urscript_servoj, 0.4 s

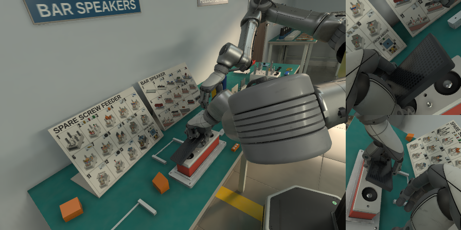R joints 105 44 -109 121 53 -32 69, 565 52 180, 0 0 -100, 58 81 0, 34, tips 14 26 134, 26 75 136, 7 75 135, -11 43 72. L joints 78 71 -104 131 26 -55 93, 574 207 91, 2 1 -100, -98 20 -1, 28, tips 16 -33 132, 25 -76 135, 7 -79 135, -11 -46 60. Torso joints 646. Base. Camera 354 772 565, 44 -75 -49, -89 -45 -11
servoj([1.8388, 0.7687, -1.9054, 2.1064, 0.9231, -0.5536, 1.2008]) # right
rq_move(172) # right
set_thumb([0.014, 0.026, 0.134]) # right
set_index([0.026, 0.075, 0.136]) # right
set_middle([0.007, 0.075, 0.135]) # right
set_ring([-0.011, 0.043, 0.072]) # right
servoj([1.3531, 1.2357, -1.8107, 2.2946, 0.4607, -0.9598, 1.6212]) # left
rq_move(186) # left
set_thumb([0.016, -0.033, 0.132]) # left
set_index([0.025, -0.076, 0.135]) # left
set_middle([0.007, -0.079, 0.135]) # left
set_ring([-0.011, -0.046, 0.060]) # left
set_torso([0.646])
set_base([0.000, 0.000, 0.0000])

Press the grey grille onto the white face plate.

servoj([1.8402, 0.7692, -1.9053, 2.1071, 0.9242, -0.5537, 1.2006]) # right
set_thumb([0.014, 0.025, 0.134]) # right
servoj([1.3537, 1.2374, -1.8142, 2.2975, 0.4728, -0.9570, 1.6144]) # left
rq_move(220) # left
set_thumb([0.015, -0.039, 0.131]) # left
set_index([0.025, -0.072, 0.134]) # left
set_middle([0.007, -0.072, 0.133]) # left
set_ring([-0.011, -0.044, 0.066]) # left
